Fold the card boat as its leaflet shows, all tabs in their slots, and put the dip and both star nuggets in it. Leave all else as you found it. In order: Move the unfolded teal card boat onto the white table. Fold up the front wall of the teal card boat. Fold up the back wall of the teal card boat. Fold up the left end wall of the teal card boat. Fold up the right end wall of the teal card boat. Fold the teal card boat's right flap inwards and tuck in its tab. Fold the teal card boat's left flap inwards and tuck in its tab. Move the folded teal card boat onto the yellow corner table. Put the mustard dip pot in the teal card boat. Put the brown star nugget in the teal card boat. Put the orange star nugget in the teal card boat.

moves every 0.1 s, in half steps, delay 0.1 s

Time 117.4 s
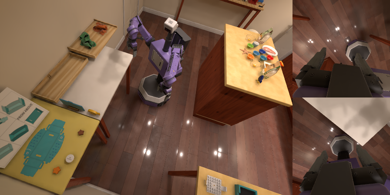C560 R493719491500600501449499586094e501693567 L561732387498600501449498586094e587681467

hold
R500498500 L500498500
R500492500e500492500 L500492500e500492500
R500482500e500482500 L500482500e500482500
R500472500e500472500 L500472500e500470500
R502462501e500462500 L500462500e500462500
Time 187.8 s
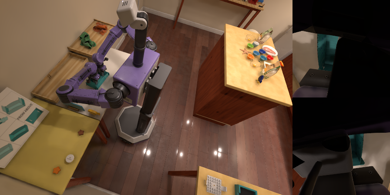C560 R424764454499600501408499539000e476665504 L416767430502600500592499461000e403684350

R493508486
R492516485 L502504501
R495522490 L502492504
R497522497 L502458501
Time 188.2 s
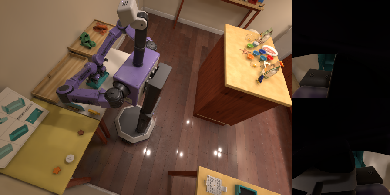C560 R424766452499600501408499540000e474665502 L416767430502600500592498461000e403684350

L500418497e493454483
L495384488e493436472
L490376475e496432462
L480386456e497436439
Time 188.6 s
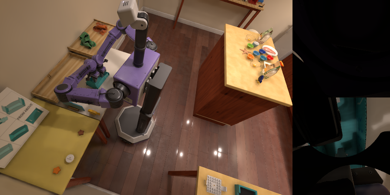C560 R423766452499600501408499540000e474666502 L417757429501600500592499461000e402678349

Re500512503 L473410437e502450425
L462448416e507470407
L456484408e511494406
L466522433e508514433
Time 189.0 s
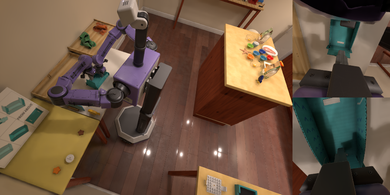C560 R423766452499600501408499540000e474666502 L413741420501600500592499461000e402669337

L484546470e503524476
L504548511e495526517
L515538540
L522534551
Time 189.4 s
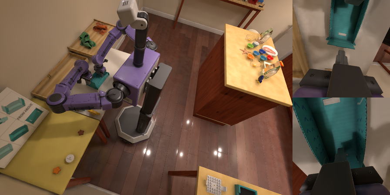C560 R423766452499600501408499540000e474666502 L410746413502600500592498461000e403672330

L520538550
L517548544
L512556537
L509558526e501534533
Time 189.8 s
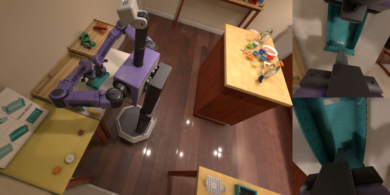C560 R423766452499600501408499540000e474666502 L413752420502600499592498461000e402675339

L505554518e501532523
L502548510e502530513
L498542506e502522510
L496536502e503524505
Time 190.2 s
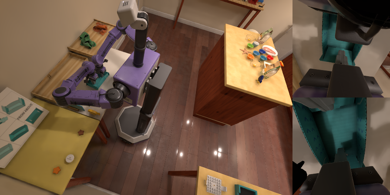C560 R423766452499600501408499540000e474667502 L415760424502600499592498461000e402680344

L496530499
L496520499
hold
hold
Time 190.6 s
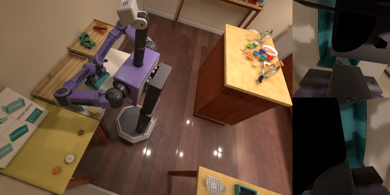C560 R423766452499600501408499540000e474666502 L415765424502600500592498461000e402683345

hold
hold
R500500503 L500490503
R500480503 L503474508498500499530
R499444504e516470512 L509440514
